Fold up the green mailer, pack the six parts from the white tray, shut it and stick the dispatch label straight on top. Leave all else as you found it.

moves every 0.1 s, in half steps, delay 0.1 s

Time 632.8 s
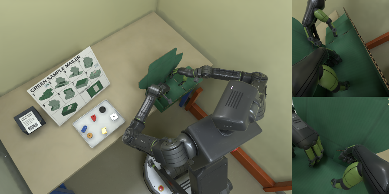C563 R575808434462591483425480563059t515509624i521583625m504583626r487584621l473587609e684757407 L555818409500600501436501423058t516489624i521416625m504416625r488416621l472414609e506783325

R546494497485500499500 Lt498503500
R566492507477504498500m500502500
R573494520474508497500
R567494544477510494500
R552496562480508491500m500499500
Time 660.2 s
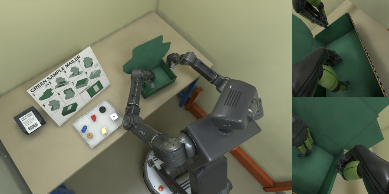C563 R563798454495600497444500583000t515546622i523550625m503548624r488551622l473553609e645777406 L531817432500600500432500426058t515490625i521417625m504417625r488416621l472414609e505771342

R510524491t504522489
R510532491499500497500t504520490i496484493
R509532493
hold
hold
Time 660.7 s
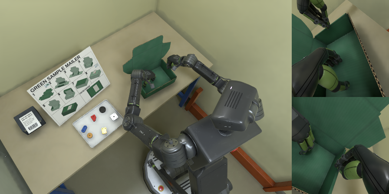C563 R564799453494600499443498582000t515551620i524552626m504549624r488551622l473553609e647779405 L531816431500600500432500426058t515490625i521417625m504417625r488416621l472414609e505771342

hold
R502516501
R500498506
R510482519
R521466529
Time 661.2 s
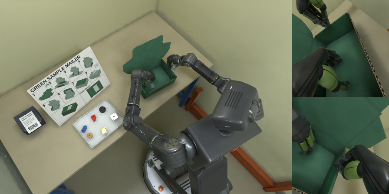C563 R564799453496600497443500582000t515550621i524551626m504548624r488551622l473553609e646778405 L531817431500600500432500426058t515490625i521417625m504417625r488416621l472414609e505771342

R528462527
R527472520
R517484511
hold
hold
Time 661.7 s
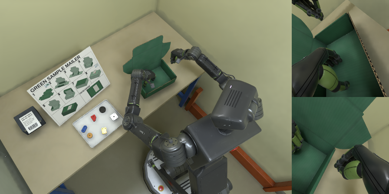C563 R570793460496600497443500582000t515550621i524551626m504548624r488551622l472553609e649774409 L531817432500600500432500426058t515490625i521417625m504417625r488416621l472414609e505771342

hold
R499498497
hold
R499498497
R497498497
hold
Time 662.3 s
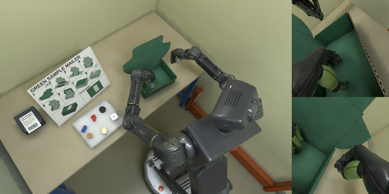C563 R570793460496600497443500582000t515550621i524551626m504548624r488551622l473553609e649774409 L531817432500600500432500426058t515490625i521417625m504417625r488416621l472414609e505771342

hold
hold
R503492503498506512500t503514492i496488494m501497498r499503500l499502500 L498508499502506501500
R507486511494514523500t501496500i498502499m500509501r500508500l499510501 L496518501502510501500
R510484514492516529500t501478503i499518500m500519502r500519501l499520501 L494522498
R507484515493516530500t501470504i499522500m499523502r500521500l501522500 L491526495
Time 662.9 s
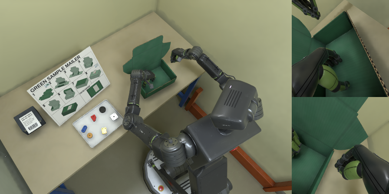C563 R570792461490599496446498584000t514549621i522552626m504549624r487552622l472554609e650775408 L531818432500600500430500428058t515490625i521417625m504417625r488416621l472414609e506771342

R506486517493518530500t500472503m500516501r500514500l501515499 L492528493
R505486517491518531500i499511500m500512500r500509499l501508499 L492528493498500499500t498499499
R503486516491518531500m501506500
R503486516493518531500 Lt497498500i500500501
R505486517493516531500 Lm500498501
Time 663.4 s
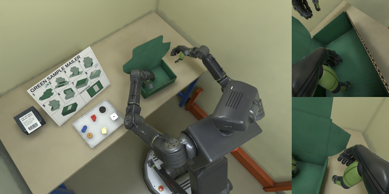C563 R571787465461592492462492592042t515518624i521576626m504575626r487575622l472578610e653779403 L531819432500600501429501430059t517491624i521417625m504417625r488416621l472414609e506771343

R505488517492516529500 Lt496497501
R505488517492518529500
R503488516493518531500
R503486516493516531500 Lt495498500m499499501
R502488513491516531500 Lt495497500i499500500
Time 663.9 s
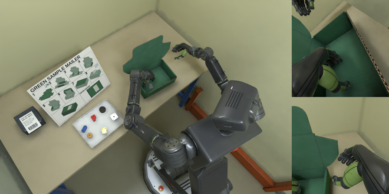C563 R571783470432573494482491598045t515517624i521577626m504576626r487577621l472579610e653785397 L531818432500600501429501430059t517490624i521416626m504417625r488416621l472414609e506771343

R503488516491518531500
R501490515493518530500 Lt494497500i499500500
R495492515493518530500
R482498515492516529500 Lm500498501
R462510512495510519500
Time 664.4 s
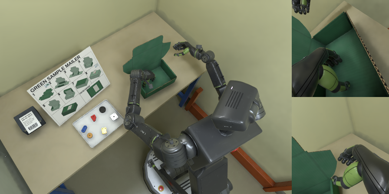C563 R571779475414550502500497600045t515517624i521577626m504576626r487577621l472579610e649790391 L531818432500600501429501430059t516491624i521417626m504417625r488416621l472414609e506771343

R445522510499506508500
R442524507 Lt494496500
R452522497i500497499e483498505
R477518475498504499500i500491499e513506488 Lt493496500
R505514451496508499500i499486499e521522461 Li501499500m501496501
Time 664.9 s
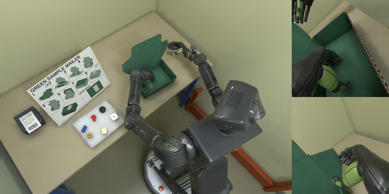C563 R561782478409541507507499600051t515517624i522588626m504576626r487577621l472579610e641791389 L531818432500600501429501429059t516491625i520418625m503418625r488416621l472414609e506771343

R516514433497512497500i498481499e523530442 Lt493494499m501496500
R510520427495518496500i497477499e521530437
R490520424494522498500i497474498e498528431 Lm501496500
R468512424496526499500i497473498e470524431 Li501499500m500497501
R451502437496526499500i499480497e453516447 Lt494494500
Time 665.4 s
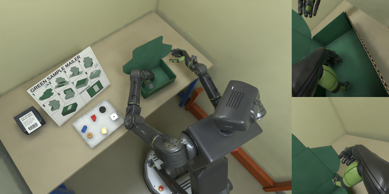C563 R566784463412542523525499597047t515517624i521581625m504577626r487577621l472579610e644798374 L530818432500600501430501429059t515491624i520417625m504416625r488416621l472414609e506771343

R442496453498524499500e448506468
R436492470500520500500i500497499e450498492 Li501500500
R433490484500514500500i500500501e454490515 Lm500500501
R432492501498510499500i500503501e459484536
R433496514498510499500i501510502e464478551 Lm500501501
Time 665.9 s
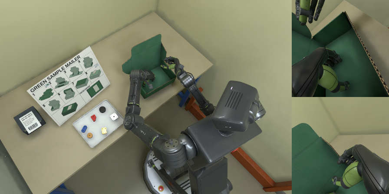C563 R553783452419542540544500590038t515517624i520564623m504576626r487577621l472579610e631799367 L530818432500600501429501429059t515490624i521416625m504415625r488416621l472414609e506771343

R439500527500506500500i501511501e472472560
R446504538500504500500i501508501e479468563
R456510539e483468558 Li500501501m500501501
R465512536i500502500e488474549 Lm500502501
R479508522e494484528
